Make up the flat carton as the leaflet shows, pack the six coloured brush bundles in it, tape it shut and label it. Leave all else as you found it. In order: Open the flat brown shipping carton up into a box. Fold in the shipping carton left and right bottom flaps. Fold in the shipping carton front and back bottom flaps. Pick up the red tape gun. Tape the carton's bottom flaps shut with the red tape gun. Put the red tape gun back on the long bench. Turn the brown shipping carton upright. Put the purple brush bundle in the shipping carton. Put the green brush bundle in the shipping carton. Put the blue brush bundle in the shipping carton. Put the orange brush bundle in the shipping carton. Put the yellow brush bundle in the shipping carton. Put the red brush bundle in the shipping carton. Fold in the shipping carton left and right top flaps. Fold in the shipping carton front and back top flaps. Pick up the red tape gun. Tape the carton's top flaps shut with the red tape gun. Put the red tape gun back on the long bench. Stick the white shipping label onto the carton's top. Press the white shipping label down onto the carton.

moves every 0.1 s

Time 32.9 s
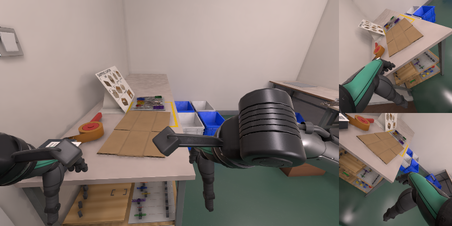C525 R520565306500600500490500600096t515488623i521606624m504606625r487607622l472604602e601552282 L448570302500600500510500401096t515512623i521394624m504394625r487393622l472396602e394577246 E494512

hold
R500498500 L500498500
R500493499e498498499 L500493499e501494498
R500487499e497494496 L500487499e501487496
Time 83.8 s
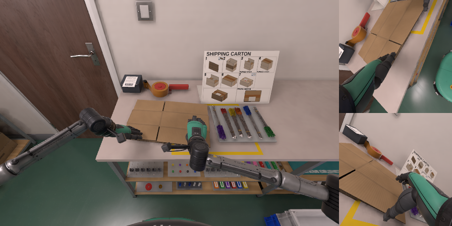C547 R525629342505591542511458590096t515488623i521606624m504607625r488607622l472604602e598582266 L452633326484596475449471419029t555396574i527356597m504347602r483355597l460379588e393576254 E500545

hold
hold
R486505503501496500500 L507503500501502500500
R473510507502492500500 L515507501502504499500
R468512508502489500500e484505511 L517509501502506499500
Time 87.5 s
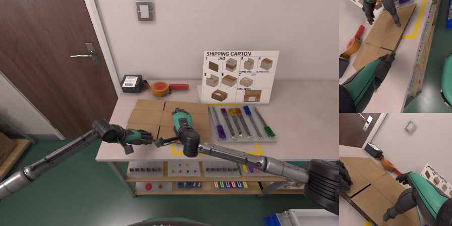C547 R509628353494589545488455588096t515488623i521606624m504607625r488607622l472604602e592581274 L462642328487598486437480425030t555396574i527356597m504345601r483355597l460379588e397581255 E500545

Lm501513512
Lm501513513
R499501499501500500500
R498506493504500500500 Lm501513513
R497511486507500501500 Lm501514513
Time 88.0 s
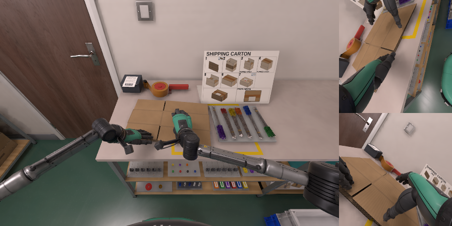C547 R509629351494587548488451587096t515488623i521606624m504607625r488607622l472604602e592581273 L462642328487598486437480425030t555396574i527356597m504346601r483355597l460379588e397581255 E500545

R497513483509500501500 Lm501514513
R497512485509500501500
R498512491508500501500e498507493 Lm501514513l500501500
R500511496507500501500
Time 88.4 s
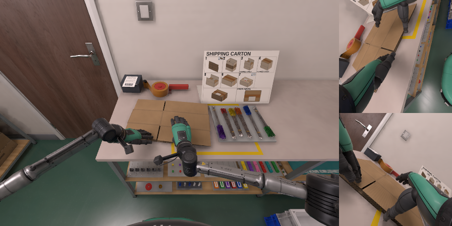C547 R508634347492581559489441580096t515488623i521606624m504607625r488607622l472604602e591586268 L462642328487598486437480425029t555396574i527356597m504346601r483355597l461380589e397581255 E500545

R501508502 Lm501514514
R500504504502500500500 Ll499496495
R500501506
R500501506
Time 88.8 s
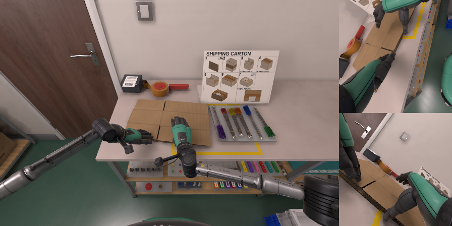C547 R508635348492579561489438578096t515488623i521606624m504607625r488607622l472604602e590586268 L462642328487598486437480425030t555396574i527356597m504346602r483355597l460380589e397581255 E500545

R501501506
R501502506
R501502506
R501502506
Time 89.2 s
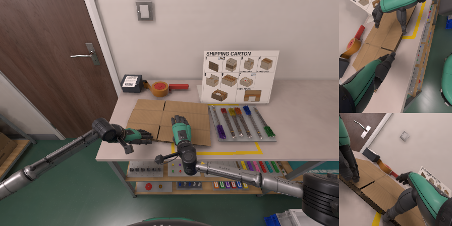C547 R508635350492579561489439578096t516485622i521606624m504607625r488607622l472604602e590586269 L462642328487598486437480425030t555396574i527356597m504346602r483355597l460379588e397581255 E500545

Rt499503501
R501502504501500500500
Rt499506502 Lm502515514
hold
Rt499507502
R501500503t499508502
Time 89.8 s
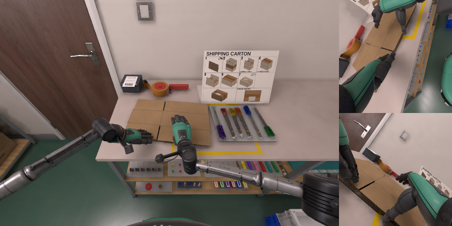C547 R508635350492579560489439579096t516484622i521606624m504607625r488607622l472604602e590586269 L462642328487598486437480425029t555396574i527356597m504346602r483355597l460379588e397581255 E500545

R501497503t498509502
R501495504t498509502 Ll500498497
R501493503t498508502
R501493503t498508502
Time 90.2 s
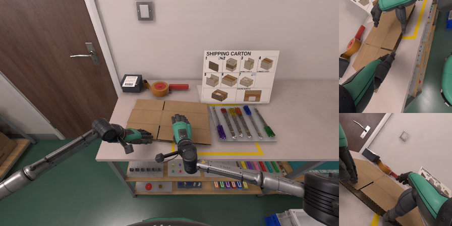C547 R508633350492579561489439578096t516487622i521606624m504607625r488607622l472604602e590586269 L462642328487598486437481425029t555396574i527356597m504346602r483355597l461380588e397581255 E500545

R501493503
R501492503t498508502
R501491503
R501491504
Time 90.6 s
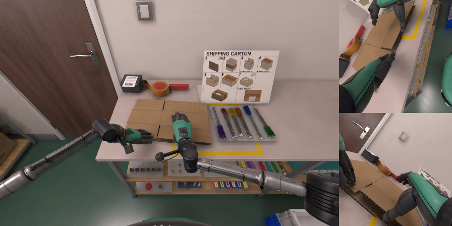C547 R508631351492579561489439578096t516487622i521606624m504607625r488607622l472604602e591585269 L462642328487598486437481425029t555396574i527356597m504346602r483355597l461380588e397581255 E500545

R501492504 Lm502515513
R500492504
R500492504t497508502
R500493504 Lm502516514
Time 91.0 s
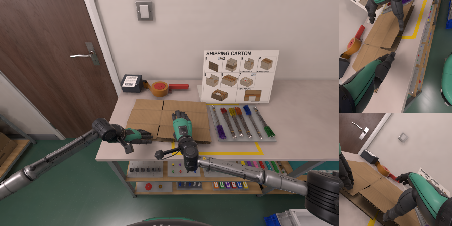C547 R509628352492579561489438578096t514490623i521606624m504607625r488607622l472604602e591585269 L462642328487598486437480425029t555396574i527356597m504347602r483355597l461380588e397581255 E500545

Rt497507501 Lm502517515
Rt501497499 Lm502517515
Rt502494499
hold
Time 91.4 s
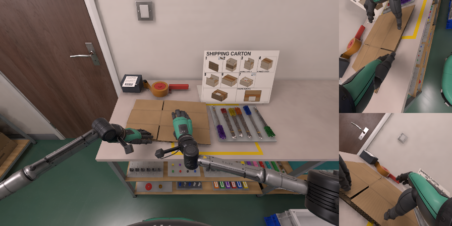C547 R509628352492579561489438578096t514489623i521606624m504607625r488607622l472604602e591584270 L462642328487598486437481425029t555396574i527356597m504348602r483355597l461380588e397581255 E500545

hold
hold
R501496491502501500500e503499498 L498507490
R502492481503503500500 L498507484m502517515
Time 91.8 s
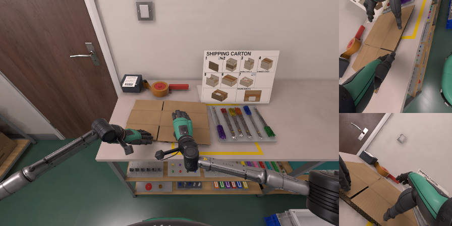C547 R509627349492578563490437577096t515488623i521606624m504607625r488607622l472604602e592584269 L462642327487598486437481425029t555396574i527356597m503348602r483355597l461380588e397581254 E500545

R502491476504503501500 L498507480
R503492476505503501500 L497506480
R502495476505503500500 L498507480m504516515
R501496476505504500500 L499507481
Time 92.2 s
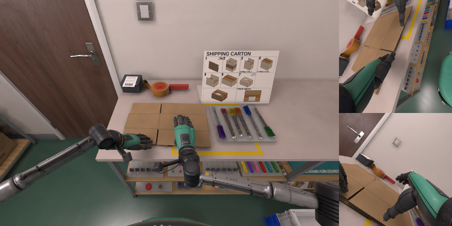C547 R510624340495573568494432573096t515488623i521606624m504607625r488607622l472604602e594586264 L462642321487598486437481425028t555396574i527356597m502348604r483355597l461380588e394579251 E500545

R501499476505504500500e500504491 L499507480m505514513
R501500476505503500500 L499507480m506513513
R502500476506503500500 L499507480m506513512
R502502476506503500500 L499507480m506513512
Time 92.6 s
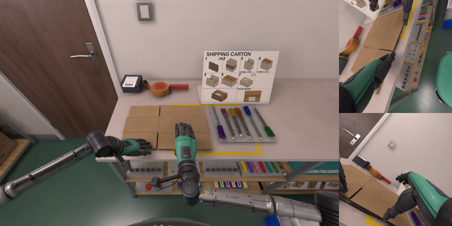C547 R511624330498567574498426567096t515488623i521606624m504607625r488607622l472604602e594588260 L462642315487598486437481425029t555396574i527356597m503347603r483355597l461380588e392578247 E500545

R501503476507503500500 L499507479m506513512
R500504477507503500500 L498507480
R500506476507503500500 L498507480m506513512
R500507476507503500500 L498506480
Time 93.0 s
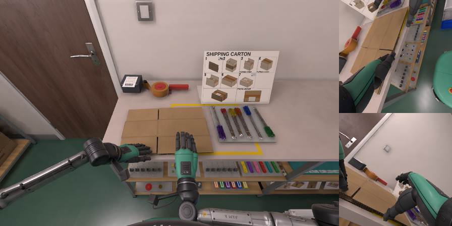C547 R511625320501560580501420560096t515488623i521606624m504607625r488607622l472604602e593592255 L462642308487598486437481425029t555396574i527356597m504346602r483355597l461380588e390576244 E500545

R500509476508503500500e493508492 L499505479
R500509477507502500500 L499505481
R500506486504501500500 L498506486
hold
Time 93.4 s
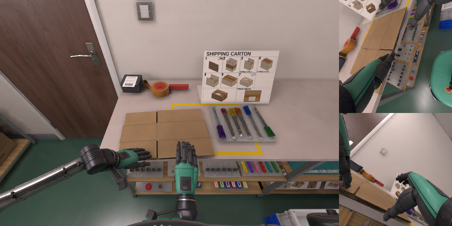C547 R512628312503553585502415553096t515488623i521606624m504607625r488607622l472604602e590594252 L462642303487598486437480425029t555396574i527356597m506347602r483355597l461380588e388574241 E500545

hold
hold
R507498516495499500500
R515495532490497500500 Lm503513512
R520494540488496500500
